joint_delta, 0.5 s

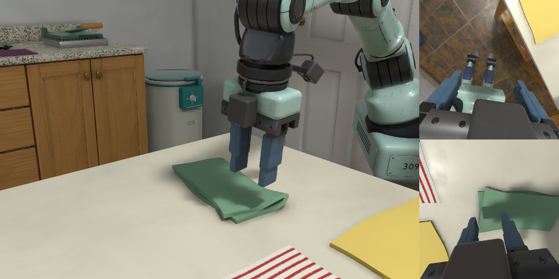R joints 11 40 -29 47 -1 82 8, 424 -479 69, -10 -6 -99, -63 -77 11, 42. L joints -47 21 0 79 -20 89 48, 295 -41 252, 0 0 -100, 0 -100 0, 94. Torso joints 285. Camera 989 -483 299, -94 -9 -32, -10 99 0

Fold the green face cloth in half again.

R481529469481509508665500
